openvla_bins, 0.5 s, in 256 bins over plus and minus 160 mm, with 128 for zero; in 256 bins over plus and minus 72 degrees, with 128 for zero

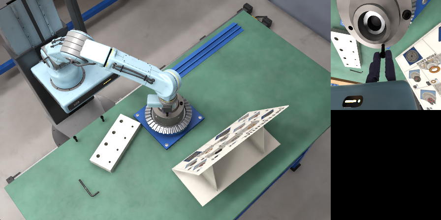R 13 2 1483, 3 49 87, 100 4 -6, 12. Base. Camera 1453, -4 -49 -87

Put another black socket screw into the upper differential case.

127 130 130 128 128 128 24 128 128 128
